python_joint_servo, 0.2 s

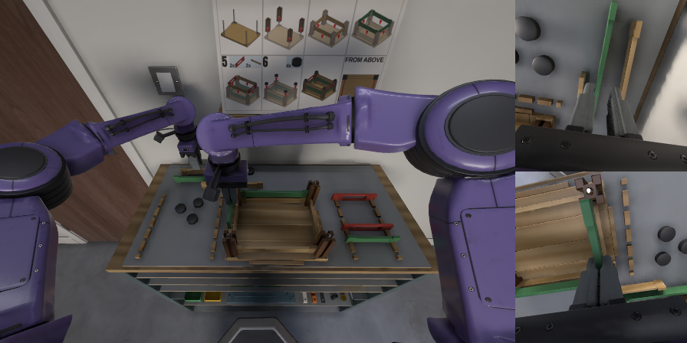R joints 131 2 63 90 -21 -85 95, 428 66 173, -1 0 -100, 1 100 0, 7. L joints 111 27 57 64 -34 -94 -34, 629 216 111, 0 0 -100, 100 -2 0, 20. Torso joints 755. Base. Camera 130 -1 591, 69 -1 -72, -1 -100 0
right.servo_j([2.280, 0.036, 1.101, 1.565, -0.375, -1.485, 1.665])
right.gripper.move(0.007)
left.servo_j([1.943, 0.467, 0.988, 1.125, -0.594, -1.636, -0.590])
left.gripper.move(0.020)
torso.move(0.755)
base.move(0.000, 0.000, 0.000)

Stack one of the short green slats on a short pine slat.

right.servo_j([2.265, 0.025, 1.088, 1.572, -0.400, -1.450, 1.660])
right.gripper.move(0.000)
